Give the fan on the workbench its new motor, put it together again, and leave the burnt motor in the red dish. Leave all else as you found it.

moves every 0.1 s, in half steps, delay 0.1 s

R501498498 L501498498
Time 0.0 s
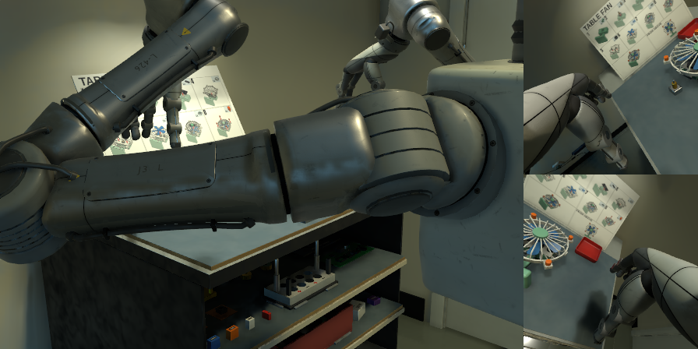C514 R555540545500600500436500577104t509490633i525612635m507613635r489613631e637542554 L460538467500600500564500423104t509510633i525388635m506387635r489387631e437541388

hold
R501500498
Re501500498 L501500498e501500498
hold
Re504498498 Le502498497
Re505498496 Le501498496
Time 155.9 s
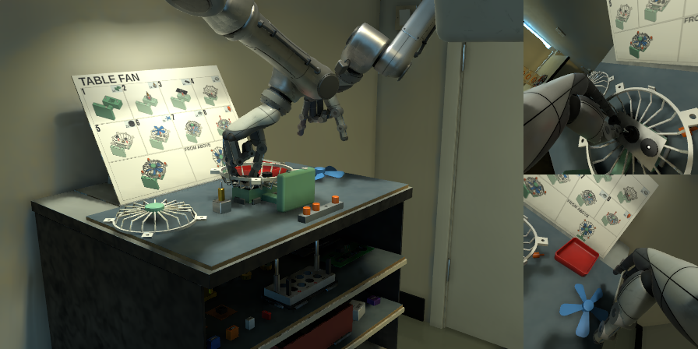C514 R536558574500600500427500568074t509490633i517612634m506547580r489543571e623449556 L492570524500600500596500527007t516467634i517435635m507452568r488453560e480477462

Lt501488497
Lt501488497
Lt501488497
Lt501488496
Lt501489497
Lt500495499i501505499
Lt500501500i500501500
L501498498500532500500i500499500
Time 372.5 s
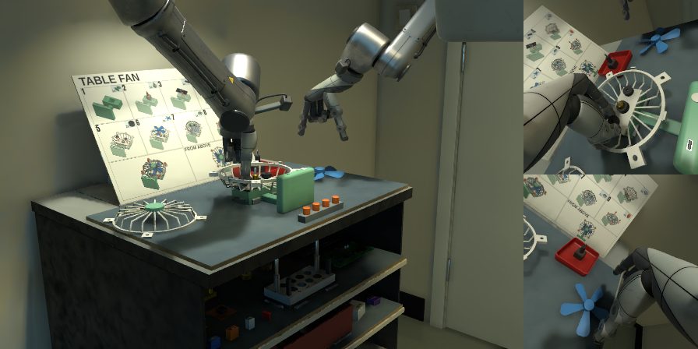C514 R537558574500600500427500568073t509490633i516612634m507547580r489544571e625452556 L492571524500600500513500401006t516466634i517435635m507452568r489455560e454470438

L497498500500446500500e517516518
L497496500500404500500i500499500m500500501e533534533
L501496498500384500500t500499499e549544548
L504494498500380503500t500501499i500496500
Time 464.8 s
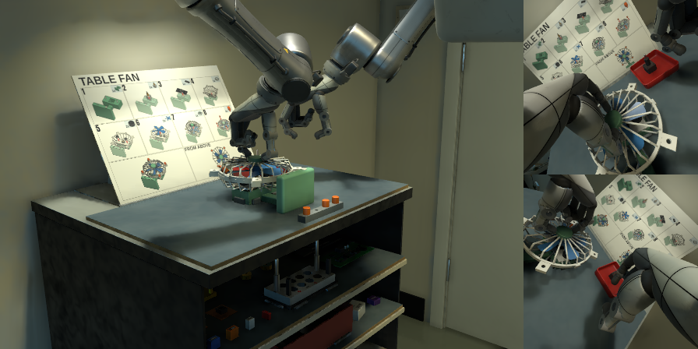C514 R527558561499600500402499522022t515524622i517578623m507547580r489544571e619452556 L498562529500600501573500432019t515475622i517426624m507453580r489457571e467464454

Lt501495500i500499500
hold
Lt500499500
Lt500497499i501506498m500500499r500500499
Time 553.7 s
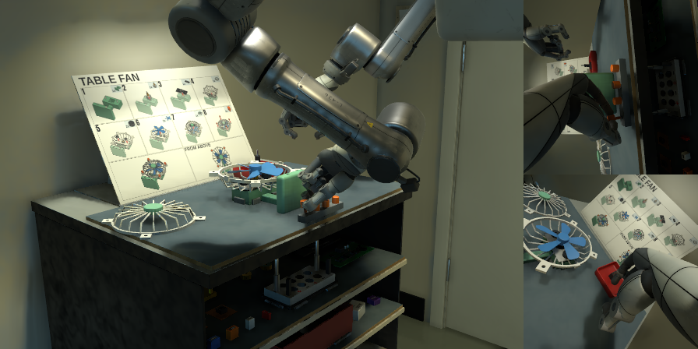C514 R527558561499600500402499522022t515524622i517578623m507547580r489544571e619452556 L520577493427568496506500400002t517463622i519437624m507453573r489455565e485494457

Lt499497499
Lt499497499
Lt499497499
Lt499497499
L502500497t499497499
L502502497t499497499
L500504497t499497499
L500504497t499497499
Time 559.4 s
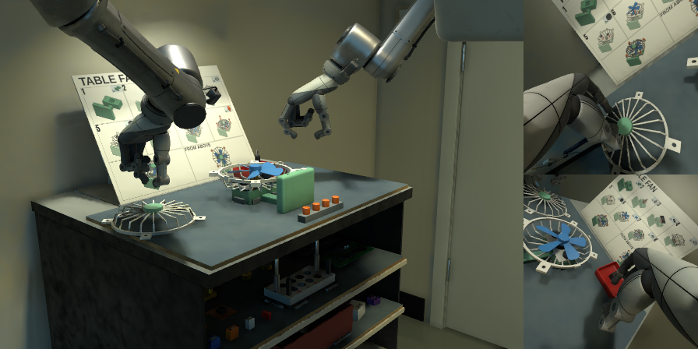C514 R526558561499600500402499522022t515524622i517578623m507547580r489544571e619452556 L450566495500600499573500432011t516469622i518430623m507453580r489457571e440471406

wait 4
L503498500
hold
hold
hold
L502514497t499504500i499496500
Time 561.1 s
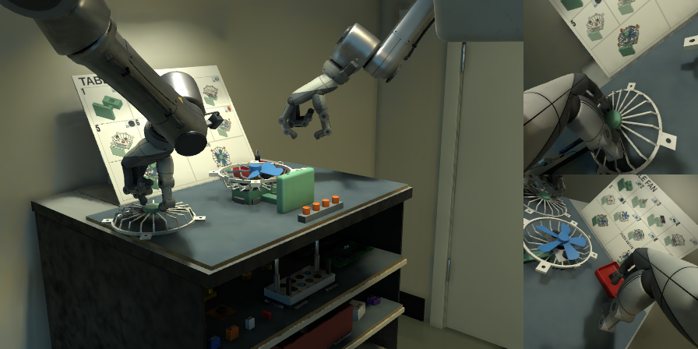C514 R526558561499600500402499522022t515524622i517578623m507547580r489544571e619452556 L450577495500600499573500432029t515480622i516418623m507453580r489457571e443478408

hold
L498498499t501496500i501503500
Lt501494500i501505500
L500498500
Lt501496500i500505500
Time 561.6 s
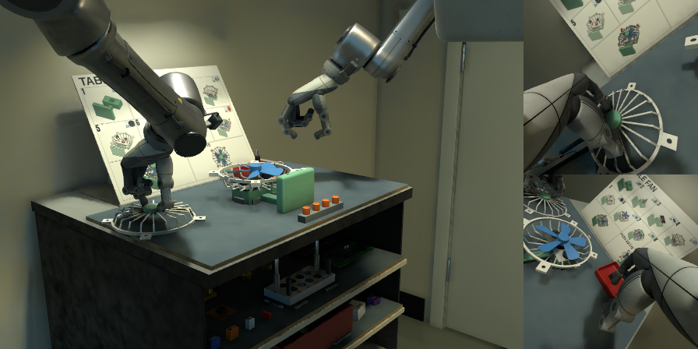C514 R526558561499600500402499522022t515524622i517578623m507547580r489544571e619452556 L450577496500600499573500432024t515477622i517421623m507453580r489457571e443478407

Lt500496500i500505500
Lt500496500i500505500
Lt501496500i501505500
Lt500499500i500502500
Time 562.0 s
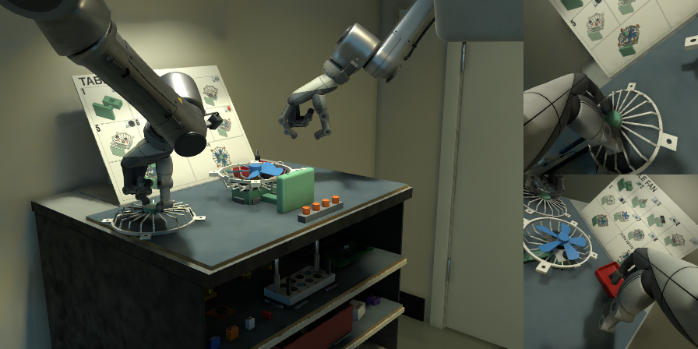C514 R526558561499600500402499522022t515524622i517578623m507547580r489544571e619452556 L450577496500600499573500432016t516472622i517427624m507453580r489457571e443478408

Lt500495499i501504498m500500498r500500499
Lt500495499m500500497r500500497
Lt501494498i501505498m500500496
L500500497500498500500t500494499m500500497r500500497
Lt500495499m500500498r500499498
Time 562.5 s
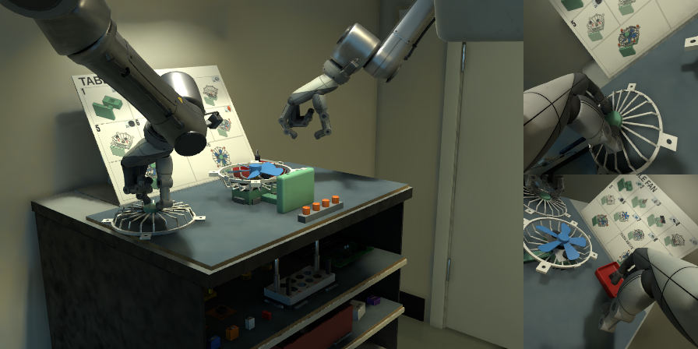C514 R526558561499600500402499522022t515524622i517578623m507547580r489544571e619452556 L450577496500600500573500432015t516471622i518429623m507453576r489457568e443478408

L501502498500500500500t500495499
Lm500500499
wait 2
L500492497
L500484497
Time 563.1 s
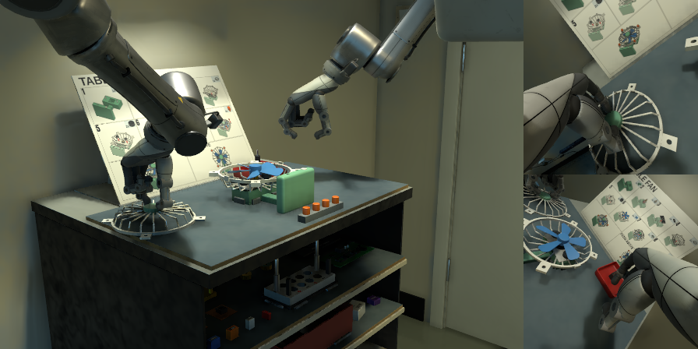C514 R526558561499600500402499522022t515524622i517578623m507547580r489544571e619452556 L450577496500600499573500432015t516471622i518429623m507453575r489456567e443478408

L501486498
Lt501494499i501505499m500500498r500500498
Li500505499m500500497r500500497
Lm500500497
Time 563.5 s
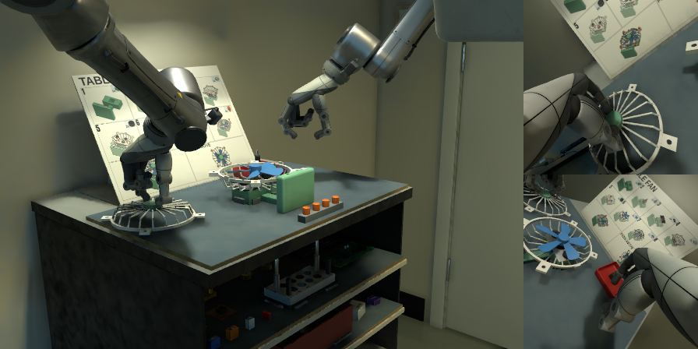C514 R526558561499600500402499522022t515524622i517578623m507547580r489544571e619452556 L450575496500600499574500432014t516471622i518428623m507453574r489456566e442477407

L501494498m500500497r500499497
L501480498i501506498m500499497
L501464498
L501452498e493468499
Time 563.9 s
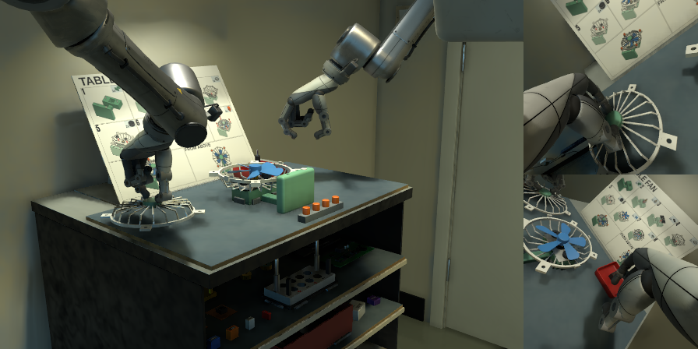C514 R526558561499600500402499522022t515524622i517578623m507547580r489544571e619452556 L450573496500600499574500432014t516470622i518428624m507452569r489455562e442476407

L501442498e492458501
L504432501e492454501
L514426508r499499499e494452508
L536438525500500500500e503466532
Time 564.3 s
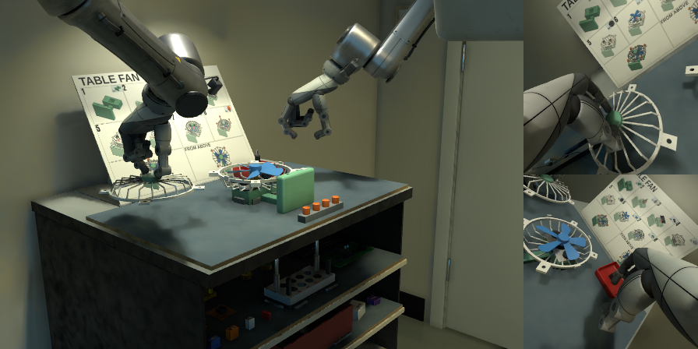C514 R526558561499600500402499522022t515524622i517578623m507547580r489544571e619452556 L451560496500600500574500432014t516470622i518428624m507452569r489455562e440468406

L561458542t500493498i501507497m500500499e513486558
L583478559t501492498i502509497e524508580
L597490567t500495498i501506498r500500499e535520592
L603498572e544524600
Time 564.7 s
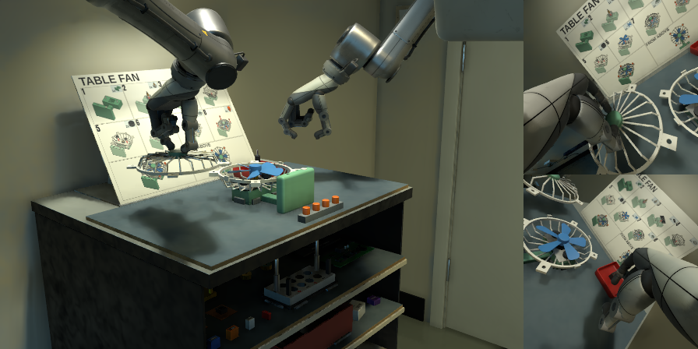C514 R526558561499600500402499522022t515524622i517578623m507547580r489544571e619452556 L464552506500600500574500432014t516470622i518428624m507452568r488454561e442464415

L602498571t501493498i501507497e549522596
L598498566t500492498i501508497e555520593
L589498558t501491497i502510496e553518579
L572498548t501489497i502511496e548516565
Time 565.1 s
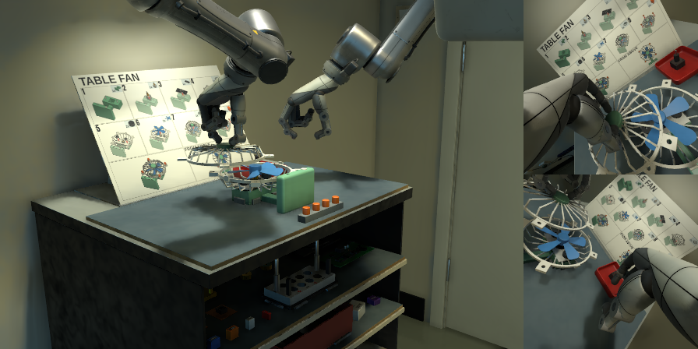C514 R526558561499600500402499522022t515524622i517578623m507547580r489544571e619452556 L486552521500600499574500432014t516471622i518428624m507452568r489454560e452468435

L555500537t501488496i502512495e541514549
L539506525t501488496e532514534
L526512515t501492498i501508497e523514523
L512510507t501495499i501505498
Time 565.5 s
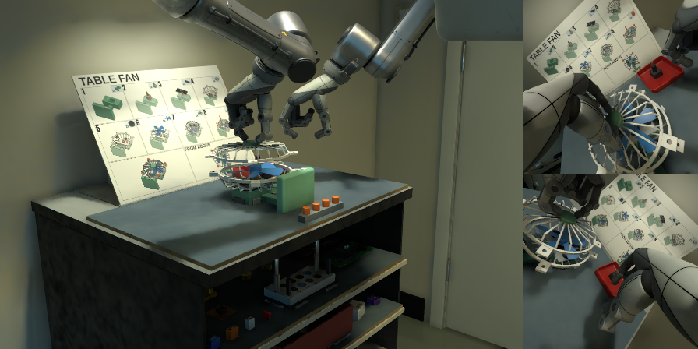C514 R527558561499600500402499522022t515524622i517578623m507547580r489544571e619452556 L497554529500600499574500432014t516471622i518428624m507452568r489454560e461471446

hold
Lr500500501
hold
hold
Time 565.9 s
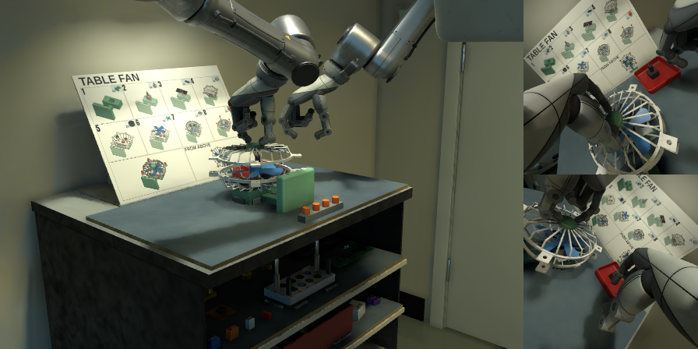C514 R527558561499600500402499522022t515524622i517578623m507547580r489544571e619452556 L498555530500600500573500432014t516471622i518428624m507452568r489454561e463472448

hold
hold
L498496496
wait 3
L501508496503500500500
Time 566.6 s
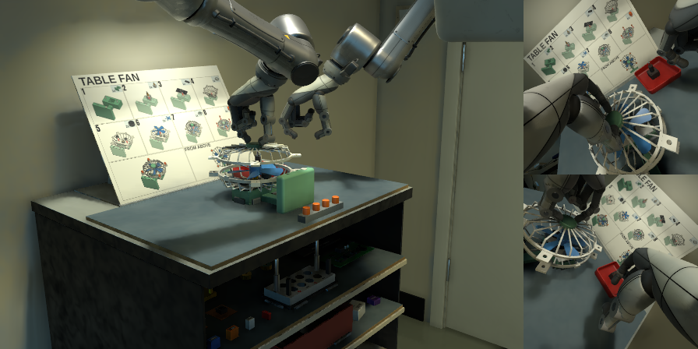C514 R527558561499600500402499522022t515524622i517578623m507547580r489544571e619452556 L498554529500600500573500432014t516471622i518428624m507452568r488454561e462472448

L501518496
L501522496502500501500
L500520497503502502500
L500516497
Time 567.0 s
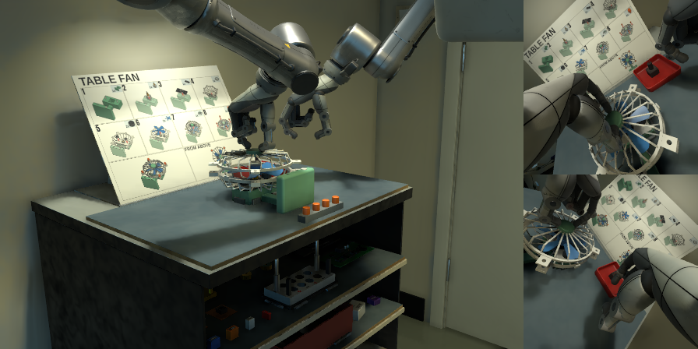C514 R527558561499600500402499522022t515524622i517578623m507547580r489544571e619452556 L498558529499600501573501432014t516471622i518428624m507452568r489454561e463475447

L501510496
L502506497
L501504498
L500504497
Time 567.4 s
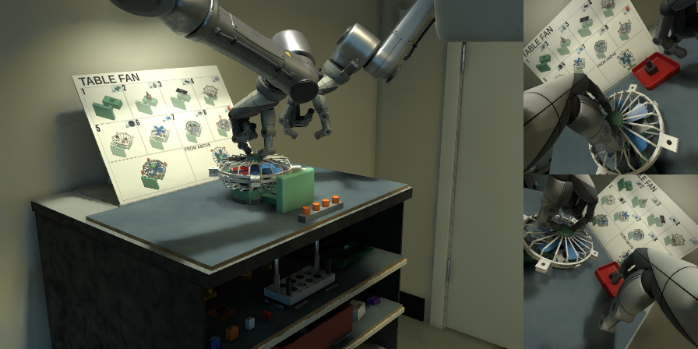C514 R527558561499600500402499522022t515524622i517578623m507547580r489544571e619452556 L498561529499600502573502432014t516471622i518428624m507452568r489454561e463477447

hold
hold
L500498497
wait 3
L500498497500498500500t501496499i500504499m500500501
L500500497t501497499i500503499m500500502r501501502
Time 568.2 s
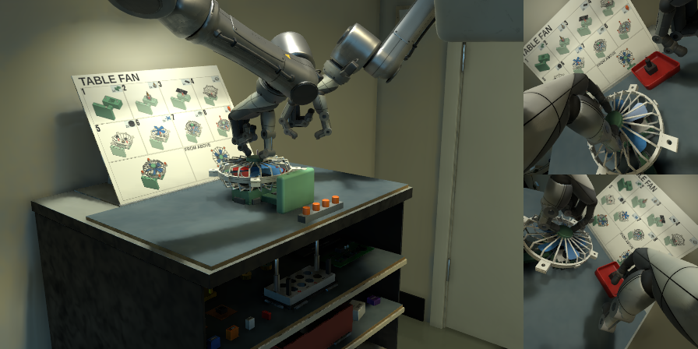C514 R527558561499600500402499522022t515524622i517578623m507547580r489544571e619452556 L498561529499600502573502432014t516471622i518428624m507452568r489454561e463478447

Lm500501503
Lm500501503r500501503
Lm500501503
hold
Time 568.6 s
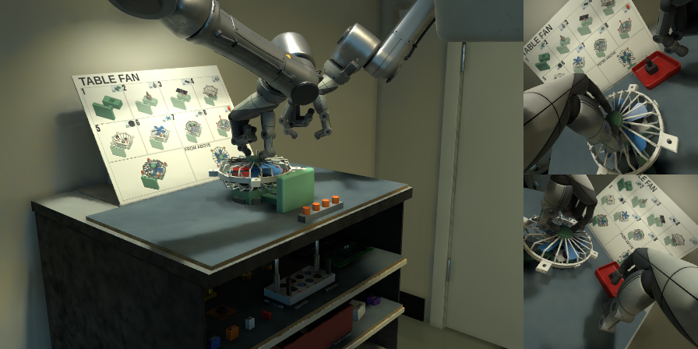C514 R527558561499600500402499522022t515524622i517578623m507547580r489544571e619452556 L498562529499600502573502432014t516471622i518429624m507453571r489455563e464478447

hold
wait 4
L500498497500502500500
hold
hold
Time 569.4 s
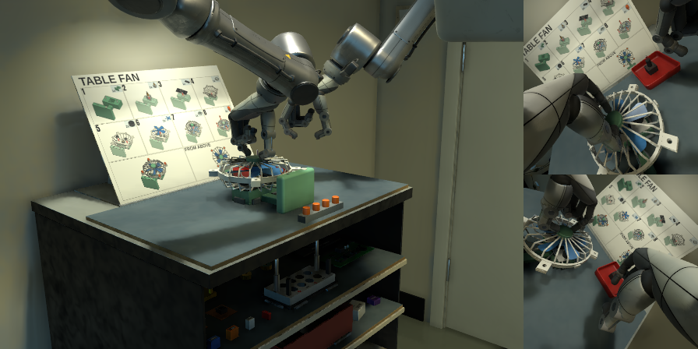C514 R527558561499600500402499522022t515524622i517578623m507547580r489544571e619452556 L497562529499600502573502432014t516471622i518428624m507453573r489455564e464478447

hold
L500498497500502500500
hold
L501498496501502498500
hold
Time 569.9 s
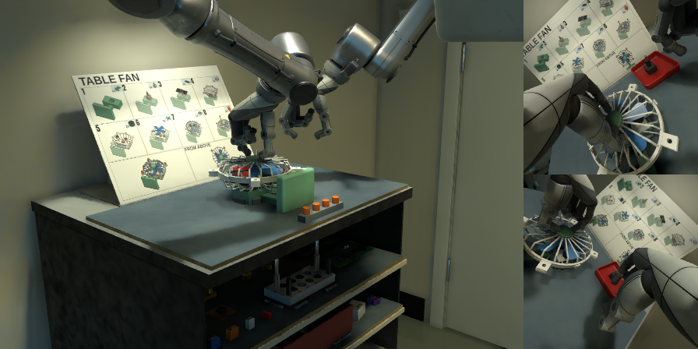C514 R527558561499600500402499522022t515524622i517578623m507547580r489544571e619452556 L497562529499600502572502431014t516471622i518428624m507453573r489455564e463478447

Lm500500501r500500501
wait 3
Lt500498500
Lt500499500i500501500
L498500499t500501500i500499500
hold
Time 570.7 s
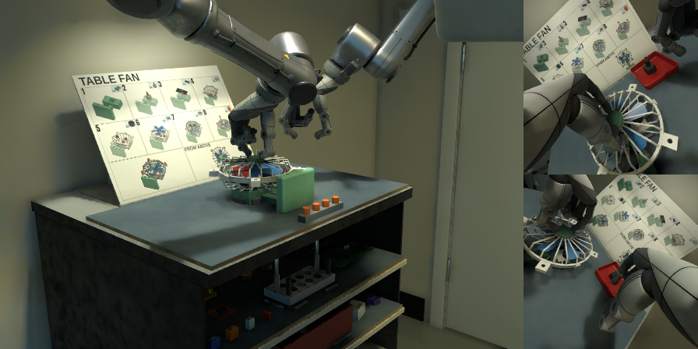C514 R527558561499600500402499522022t515524622i517578623m507547580r489544571e619452556 L498562529500600502572502431013t516471622i518429624m507453574r489455565e463478446

Lt500502500i500497500m500500501r500500501
Lt500503500i500497500
Lt499505500i499495500m500500501
Lt499507500i499493500m500500503r500501503
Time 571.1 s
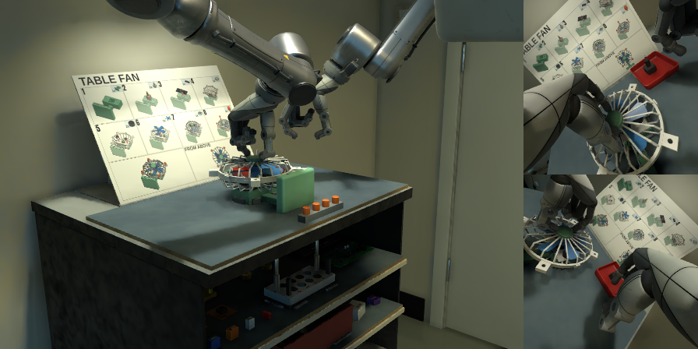C514 R527558561499600500402499522022t515524622i517578623m507547580r489544571e619452556 L497562530500600502572502431017t516473622i518426623m507453575r489455566e463478446

Lm500500504r500501504
Lm500500504
Lr500501502
Lt500501500
Lm499500501
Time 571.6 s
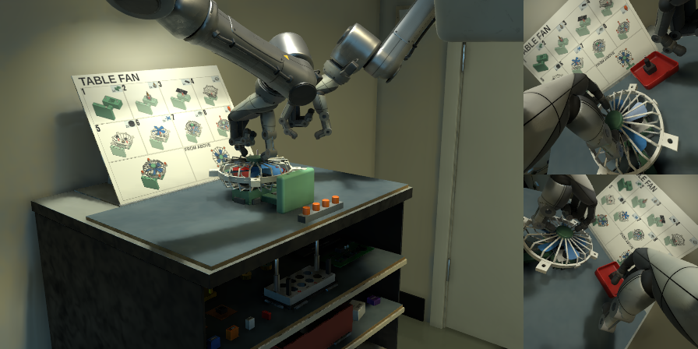C514 R527558561499600500402499522022t515524622i517578623m507547580r489544571e619452556 L497562529500600502572502431027t515479622i517419624m507453579r489457571e463478446

Lr500500501
Lm500500501
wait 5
L501484496e499486504
L500470497
L500464497497498500500
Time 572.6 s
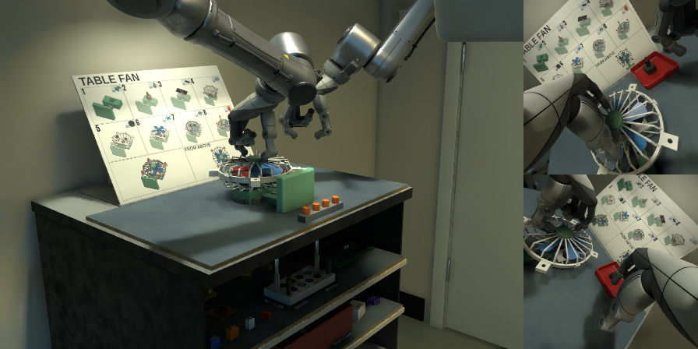C514 R527558561499600500402499522022t515524622i517578623m507547580r489544571e619452556 L498561529500600502572502431027t515480622i517419624m507453580r489457571e463477446

L500468497496496499500
L501478498
hold
L498498496
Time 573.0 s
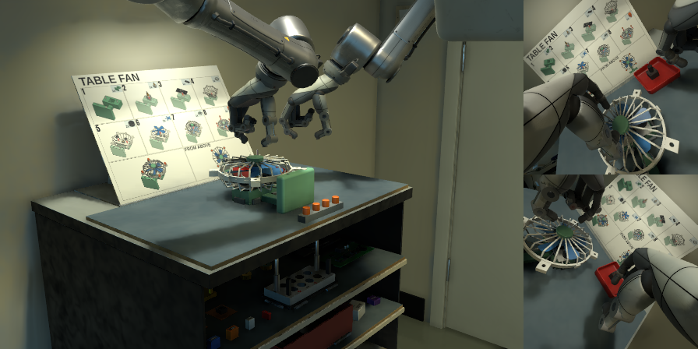C514 R527558561499600500402499522022t515524622i517578623m507547580r489544571e619452556 L498555530500600501573500432027t515480622i517419624m507453580r489457571e462473447

hold
hold
hold
Le504480511
L501498498e510450526
